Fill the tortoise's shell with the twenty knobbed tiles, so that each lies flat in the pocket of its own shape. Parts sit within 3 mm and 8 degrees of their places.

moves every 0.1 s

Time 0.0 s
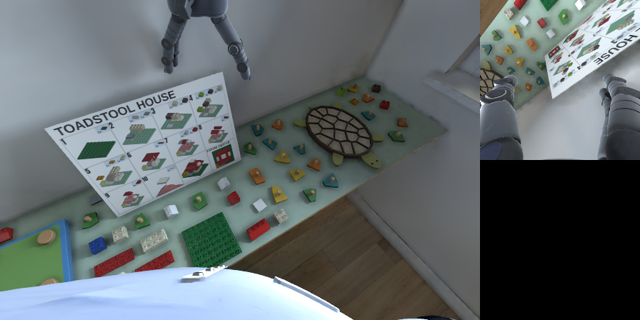C555 R482571363500600500403500523152t500408677i515590678m485590678e587479338

R499499499
R502497498
R506494497e506491492
R512490496e511481484
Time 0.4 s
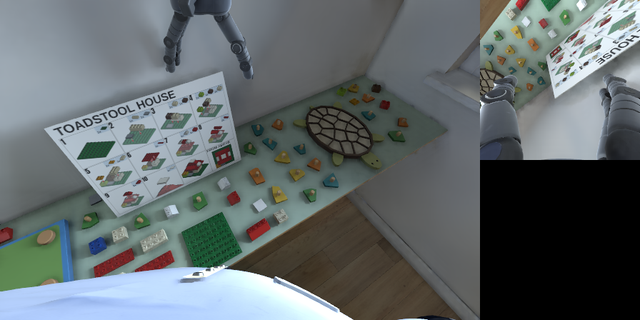C555 R484569363500600500403500523152t500408677i515590678m485590678e588477336

R518487493e517475478
R526486491e523471472
R533487491e527468465
R538490490e529467460
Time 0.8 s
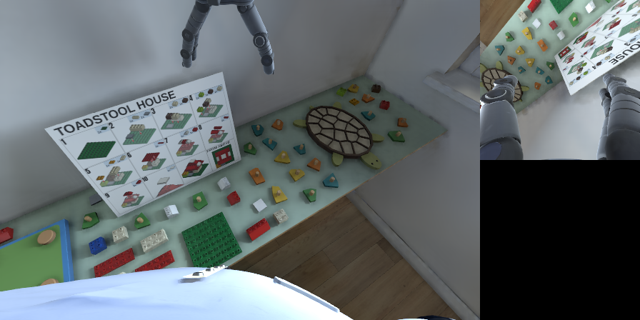C555 R496565360500600501403500523152t500408677i515590678m485590678e597465324

R541493489e531473461
R541496489e534486469
R541500490e532489470
R540506490e530492472
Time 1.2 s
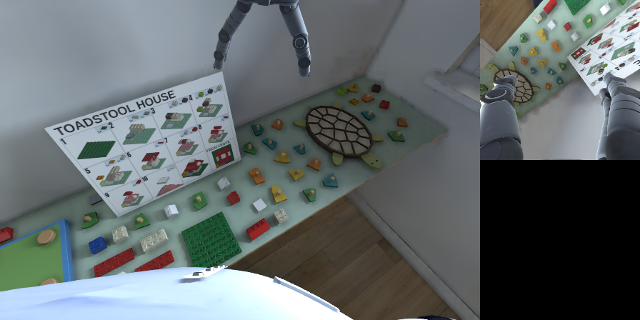C555 R514564355499600501403499523152t500408677i515590678m485590678e610456309

R538511489500501499500
R535519490500502499500e532511490
R531526492500502500500
R525532492500502500500
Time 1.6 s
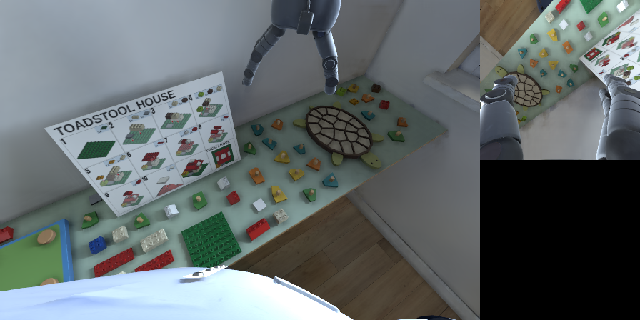C555 R529574352499600501403499525152t500408677i515590678m485590678e624459303

R519536493500502499500e519519506
R515538494500502499500
R513539494500502499500
R513539494500502500500e514523511
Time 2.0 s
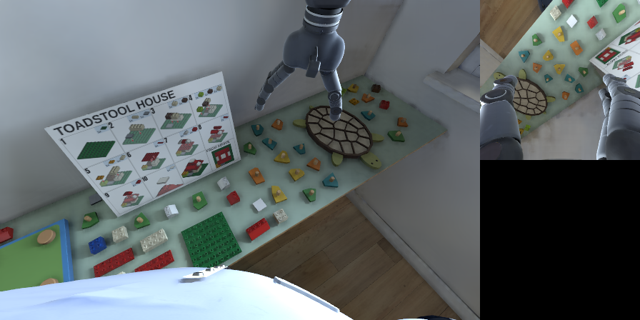C555 R536591349500600500404500528152t500408677i515590678m485590678e630468307

R513538494500502500500e516527512
R511535495500503500500
R509531495
R506523496501502500500
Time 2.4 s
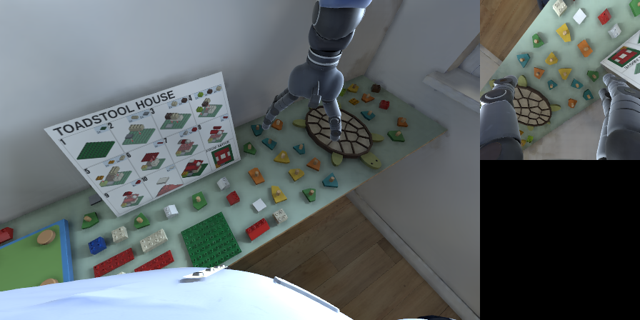C555 R541606347500600500405500531152t500408677i515590678m485590678e635478311

R503516497
R501509498
hold
R499499499
hold
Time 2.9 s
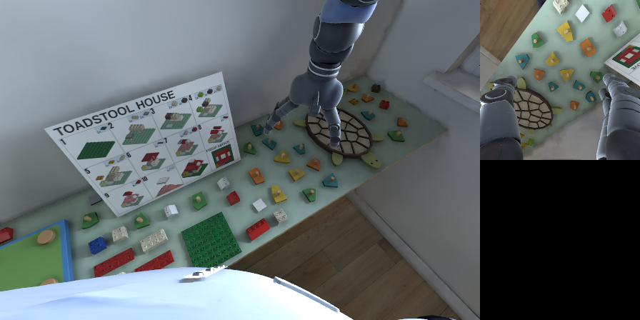C555 R542609347500600501405499532152t500408677i515590678m485590678e637482313

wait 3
R498498499
hold
R498498499
hold
hold
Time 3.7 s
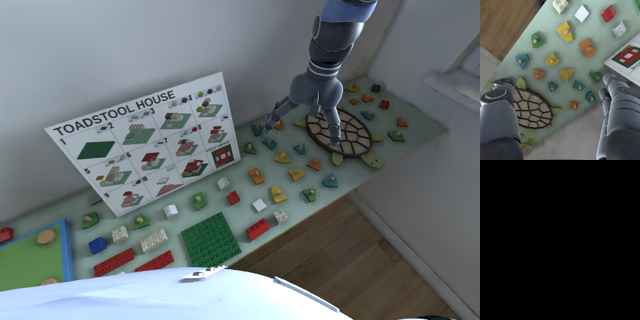C555 R542609347500600501405499532152t500408677i515590678m485590678e637481313

R503501503
R509503507500499500500
R517506513500497500500
R524508517500496499500
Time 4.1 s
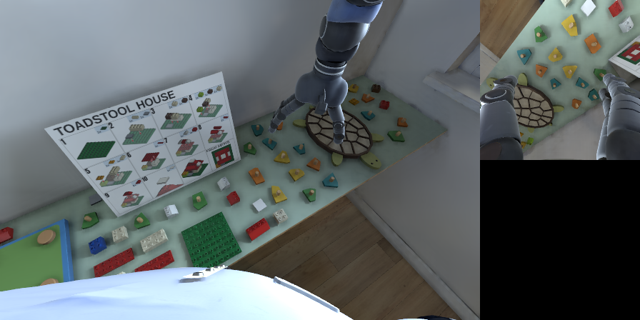C555 R548611351499600500404499529152t500408677i515590678m485590678e640483312

R528510521500496499500
R530511522500496500500e517512493
R531511523500496500500
R531511524501496499500
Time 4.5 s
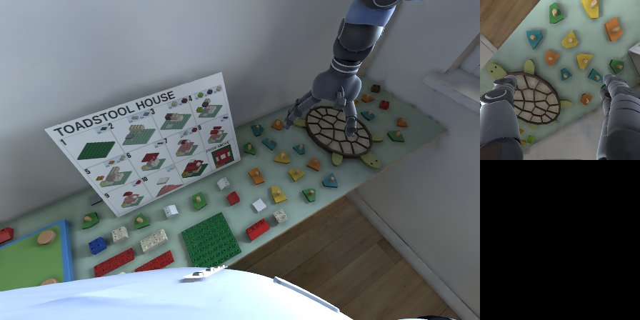C555 R561617361499600500403499523152t500408677i515590678m485590678e646489309

R532511524501496499500
R532511524501496499500
R532511524501496500500e511510495
R532511524501496500500
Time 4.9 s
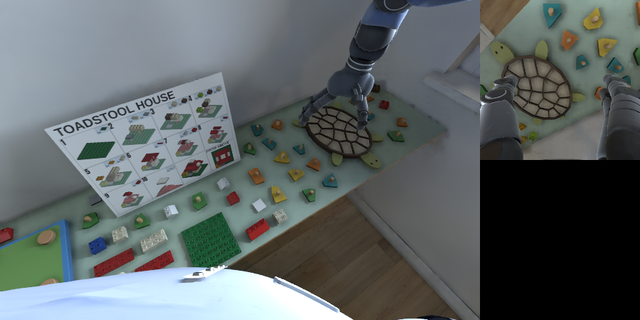C555 R575622372499600500401499517152t500408677i515590678m485590678e651494307

R531510523501496499500
R531511522501496499500
R529510521501496499500
R526509519501496499500e503508500
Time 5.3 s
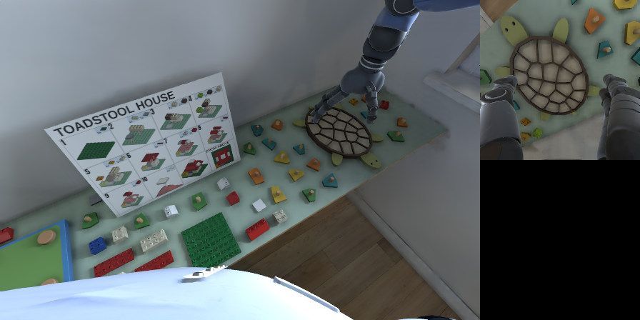C555 R589627381499600500401499511152t500408677i515590678m485590678e655498306

R519506515501497499500
R512503510501498499500
R505501504
R501499501
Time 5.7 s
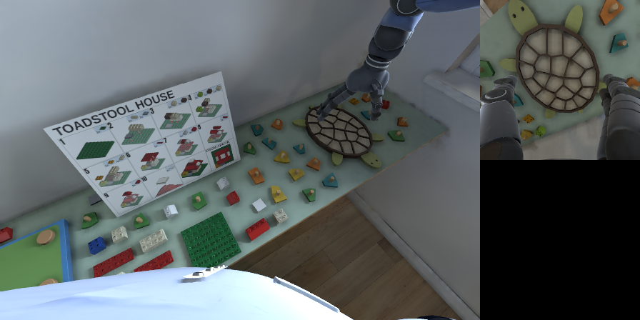C555 R594629385500600500400500508152t500408677i515590678m485590678e655499306

R499498499500500500500
hold
hold
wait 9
R504499499500501500500t500504500i500496500m500496500
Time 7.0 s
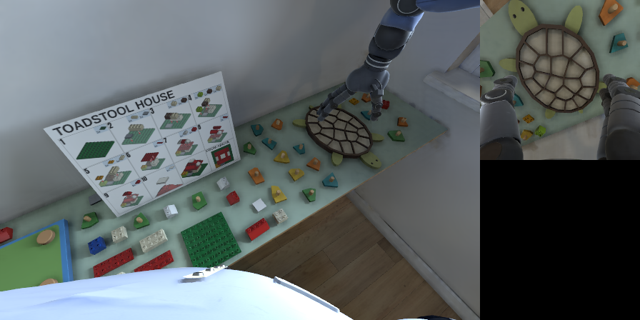C555 R594629385500600500400500508152t500408677i515590678m485590678e655499306

R511500499500502500500t500512500i500488500m500488500e510511495
R520500498500503500500
R527499498500504500500t500510499i500490499m500490499
R531499498500504500500t500507499i500490499m500490499
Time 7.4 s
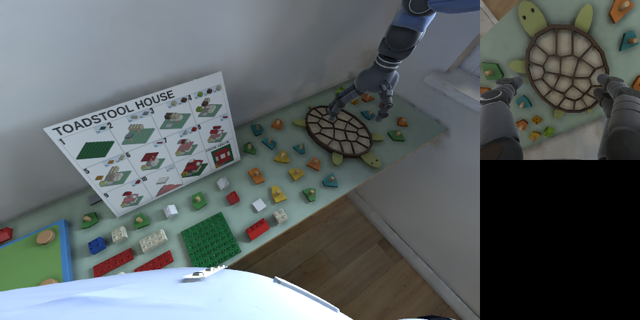C555 R602629385499600500401499512134t500421677i515577678m485577678e660502302

R534499498500504499500t500507500i500489500m500489500
R535500498500504499500t500506500i500488500m500488500e513504485
R535500497500504499500t500507500i500487500m500487500
R535500497500504499500t500507500i500488500m500488500
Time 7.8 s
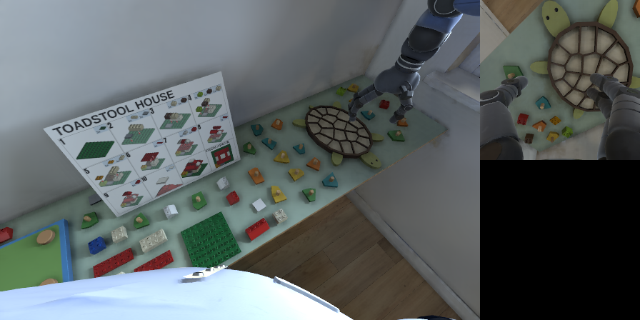C555 R617629384500600500402500518110t500429677i515563678m485563678e666503295

R536500498500504500500t500508500i500488500m500488500
R536500498500504500500t500508500i500488500m500488500e512505486
R536501498501504499500t500509500i500488500m500488500
R533504498501504499500t500509500i500488500m500488500
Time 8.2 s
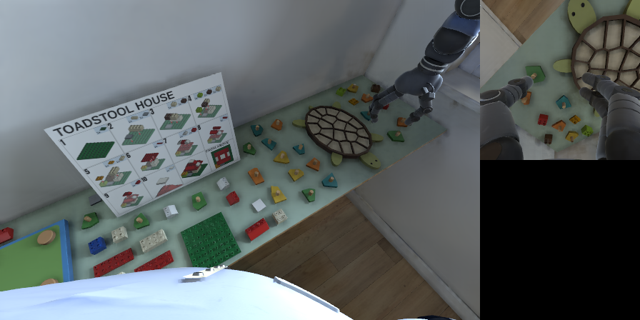C555 R633631383499600500403499524086t500439677i515548678m485548678e671506288

R532509498500505499500t500510500i500488500m500488500e514524491
R528513499500505499500t500509500i500488500m500488500
R523516499500504499500t500511500i500488500m500488500
R514514499500503499500t500512500i500488500m500488500
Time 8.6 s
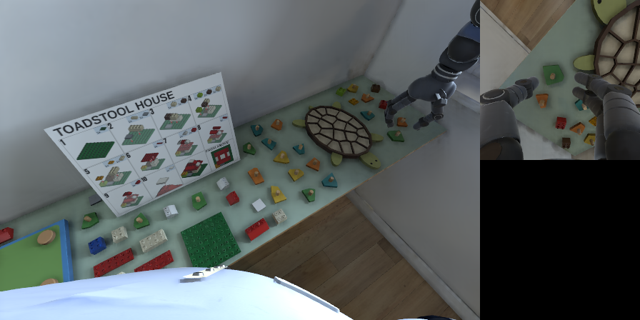C555 R645637383500600500405500530060t500451677i515534678m485534678e675514285

R507510499500502500500t500512500i500489500m500489500
R502505499t500512500i500495500m500495500
Rt500512500i500496500m500496500
Rt500512500
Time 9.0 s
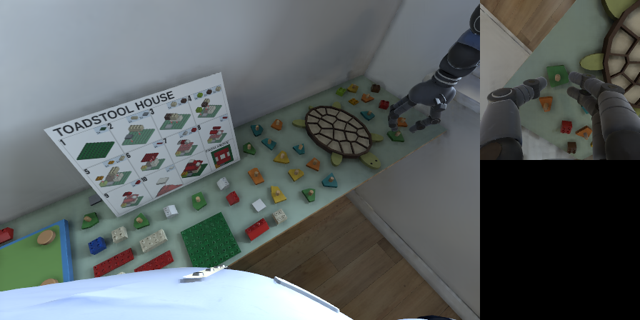C555 R648640383499600500405499532036t500466677i515525678m485525678e676516285

Rt500503499i500496499m500496499
R499498499t500511496i500489497m500489497
Rt500503499i500498499m500498499
Rt500512497i500494498m500494498
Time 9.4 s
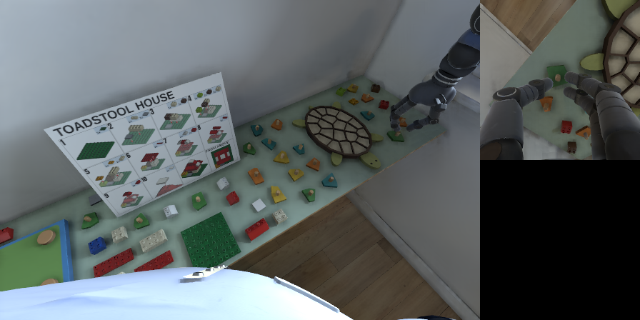C555 R648640383500600500405500532018t500477674i515517676m485517676e676516285

Rt500499502i500505502m500505502
Rt500503500i500498500m500498500
Rt500496503i500505502m500505502
Rt500497501
R501500500t500497501
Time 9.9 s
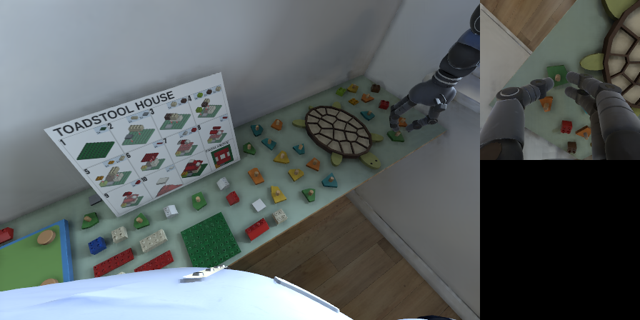C555 R648640383500600500405500532022t500477676i515521678m485521678e676516285

R502501500
R503502500
R503503500
R502503499
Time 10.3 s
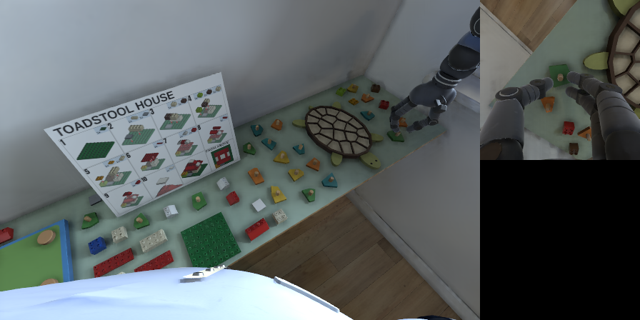C555 R649642383499600500405499532023t500476676i515522678m485522678e677517285

R501503499
R501504499
R500504500
R499504500
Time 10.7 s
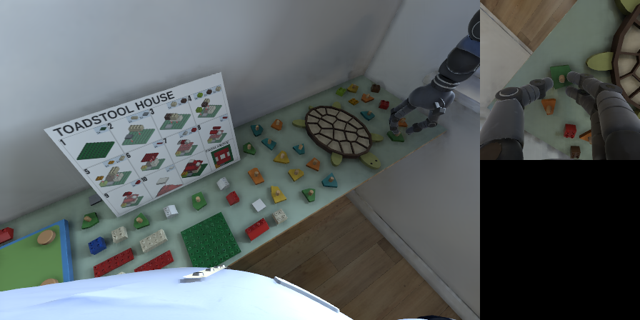C555 R650644383499600500405499532023t500476676i515522678m485522678e677518285

R498504500
R499504499
R499503499
R499504499e502509501
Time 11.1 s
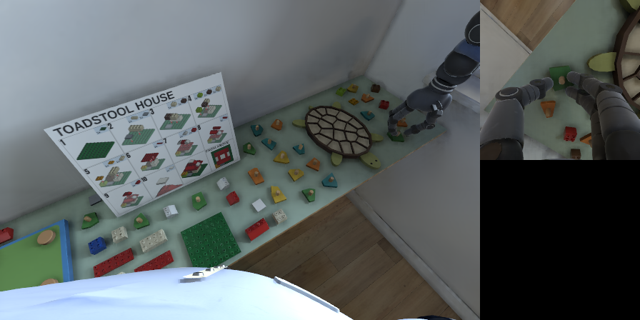C555 R650646383500600500405500532023t500476676i515522678m485522678e677519286

R499504499e503513501
R499503499e503514500
R499501499
R499498499i500501500m500501500
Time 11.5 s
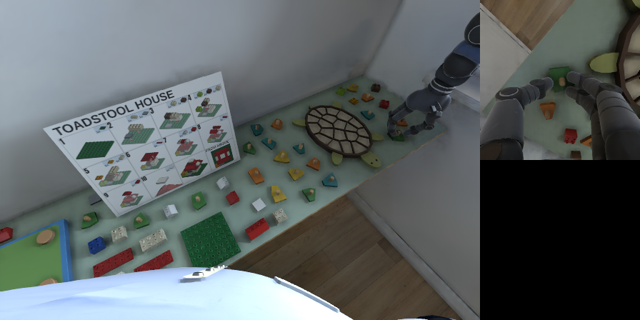C555 R650647383499600500405499532023t500476676i515522678m485522678e678522285

hold
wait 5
R498499498
R498499497
hold
